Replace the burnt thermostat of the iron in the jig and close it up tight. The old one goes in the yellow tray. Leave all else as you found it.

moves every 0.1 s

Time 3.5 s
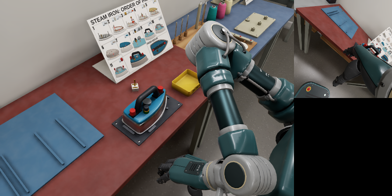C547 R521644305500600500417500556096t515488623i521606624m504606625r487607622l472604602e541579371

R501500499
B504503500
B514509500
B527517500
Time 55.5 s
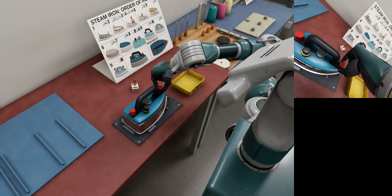C547 R514651408501600500419501559006t516532624i516561625m507545563r490543556l478542551e611617419

R500499498500477500500
R500499498500483500500
R500499499500492501500
hold
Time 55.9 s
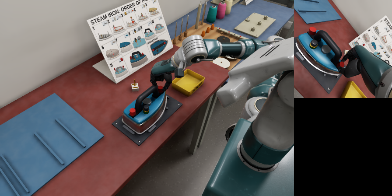C547 R513651408501600501407500538006t515532624i516561625m507545563r490543556l478542551e615617417

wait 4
R500498499
hold
hold
R500497498
Rt499513496i502487496
R500500499
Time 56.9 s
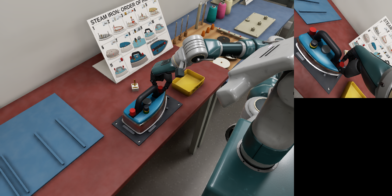C547 R513651408500600501407500538006t515532624i515561625m507545563r490543556l478542551e616617417

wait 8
Rt501513496i502488496
hold
hold
hold
hold
hold
hold
hold
Rt500507498i501494498
Rt500499500i500499500
Ri500501500
hold
hold
hold
Ri500499500
hold
hold
Rt500502500
Ri500498500
Ri500498499
hold
hold
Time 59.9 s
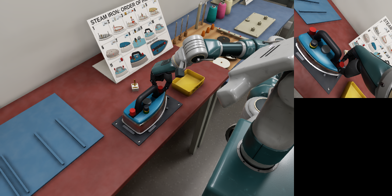C547 R514651408500600501407500538009t516530625i515563625m507545563r490543556l478542551e616617417

R500500498500505500500
R500500498500515500500t499502499
R500499498500521500500
R500499499500523500500t500502499
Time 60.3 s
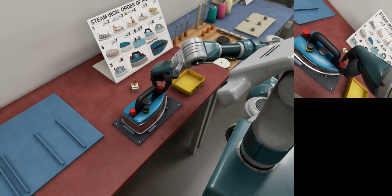C547 R513651408500600500416500554009t514530624i515563625m507545563r490543556l478542551e612617418

R500499499501523500500t501503499i500497500
R500499499501524500500t501502499i500501500m499499511r500497510l501497509
R500499498500524500500t502507499i501496499m500498510r500498509l501497508
R500500498500523500500t502511497i502491497m500500504r500500503l501499503
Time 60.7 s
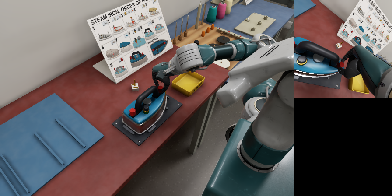C547 R514651408500600500440500580008t514530624i516563625m506543571r490540564l479539558e603617422

R500500498500523499500t502513497i501489497m500500497r500500497l501500497
R499499498500518499500r500500497l501500497
Rt503512497i501490497m500500497r500500497l500500498
R500499499500502500500t504511497i501492498m500500497r500500497l500500498
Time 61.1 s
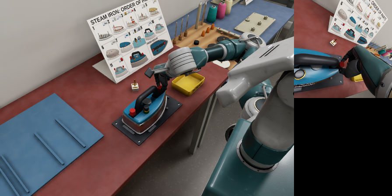C547 R514651408500600500462500592006t512532624i515562624m506543568r490541561l479539555e594618424

Rt505508498i501495499m500500497l500501498
Rt504504499i500498500m500500497r500501498l500501498
R499500498t503503500i500499500m500501499l500501499
Ri500499500m500501502r499501501l500501501
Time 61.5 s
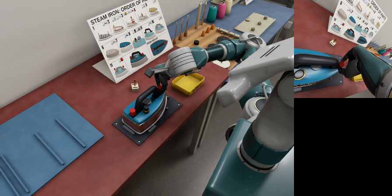C547 R514651408500600500462500593008t514531624i515563625m507544564r490541558l479540553e594618424

Rt502503500i500500499m500500503r500500502l500500502
Rt503502500m500500504r500500503l500500502
Ri500501500l500499502
Rt502501499m500500503r500499502l500499502
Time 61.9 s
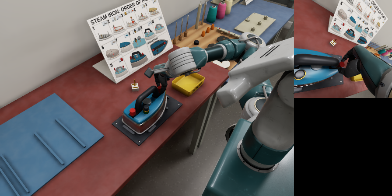C547 R513651408500600500462500592009t515530625i515564625m507544568r490541561l479540555e594618424

Rt501506498i501495499r500499502
R500499499t500509497i501491498m500500499r500500499l500501499
Rt500508498i501493498m500500497r500500497l501501498
Rt500505499i500496499l501501498
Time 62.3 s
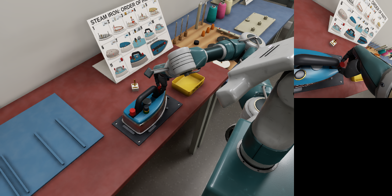C547 R513651408501600500462500592007t515531624i516563625m507544568r490541560l479540555e594618424

Rm500500497r500501498l500501498
hold
hold
hold
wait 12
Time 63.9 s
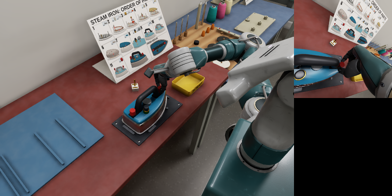C547 R513651408500600500462500592007t515531624i515563625m507544565r490542559l478541553e594618424

R501499499501494500500
R501499498501483500500
R501499498500476500500t500507498
R501499499500473500500t499508498i501494499m500501499r499501499l500500499
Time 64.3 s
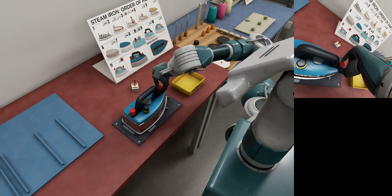C547 R514651408501600500440500580007t516532624i515563625m507544565r490542558l478541553e601618423

R500499499500471500500t499508498i501492498m500501498r499501498
R500499498500470500500t499510497i502491497l500500498
R500499498500469500500t499511497i502489497
R500499499500472501500t500512496i502488496r500501499
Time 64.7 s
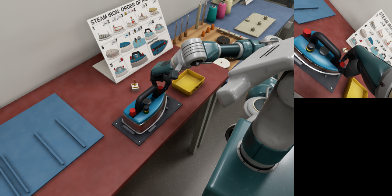C547 R514651408501600501411501546007t516532624i516563625m507545563r489543557l478541551e612617418

R500499499500484501500t500512496m500500499
Rt500513496i502487496
Rt499512497i501488497
Rt499508498i501493498l500501500
Rt499505499i501496499m500500501
Rr500499501l501500501
Rm500500502
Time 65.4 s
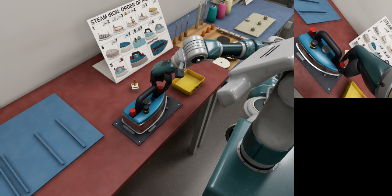C547 R513651408500600501408500538008t516531624i516563625m507545563r490543557l478542551e615617417

R500499498l501499501
R500498498
hold
R500498498
Rt499507498i500494498l500500501
R500497499t500508498i501492498l500501500
R500499499t500510497i501490497m500500499r500500499
Rr500501499
